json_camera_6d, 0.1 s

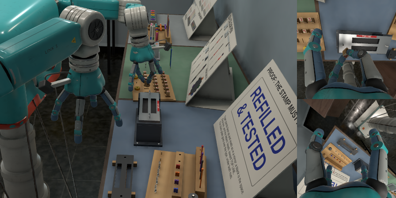R -138 45 781, -5 87 49, 9 -48 87, 126, tips 0 -73 123, 72 0 123, 0 72 123, -72 0 123. L -8 -66 1202, 14 89 44, 74 20 -65, 7, tips 0 10 123, 75 0 122, 0 -11 123, -75 0 122. Base. Camera 678, 5 -87 -49
{"right": {"position": [-0.138, 0.045, 0.781], "rotation": [-0.995, -0.084, 0.052, 0.087, -0.484, 0.870], "gripper": 0.126, "thumb": [0.000, -0.073, 0.123], "index": [0.072, 0.000, 0.123], "middle": [0.000, 0.072, 0.123], "ring": [-0.072, 0.000, 0.123]}, "left": {"position": [-0.008, -0.066, 1.202], "rotation": [0.662, -0.416, 0.624, 0.736, 0.203, -0.646], "gripper": 0.007, "thumb": [0.000, 0.010, 0.123], "index": [0.075, 0.000, 0.122], "middle": [0.000, -0.011, 0.123], "ring": [-0.075, 0.000, 0.122]}, "base": [0.000, 0.000, 0.000]}

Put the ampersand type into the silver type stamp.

{"right": {"position": [-0.137, 0.044, 0.781], "rotation": [-0.995, -0.083, 0.053, 0.087, -0.485, 0.870], "gripper": 0.126, "thumb": [0.000, -0.073, 0.123], "index": [0.072, 0.000, 0.123], "middle": [0.000, 0.072, 0.123], "ring": [-0.072, 0.000, 0.123]}, "left": {"position": [-0.010, -0.047, 1.168], "rotation": [0.338, -0.459, 0.822, 0.926, 0.006, -0.378], "gripper": 0.000, "thumb": [0.000, 0.001, 0.118], "index": [0.076, 0.000, 0.122], "middle": [0.000, 0.002, 0.115], "ring": [-0.076, 0.000, 0.122]}, "base": [0.000, 0.000, 0.000]}
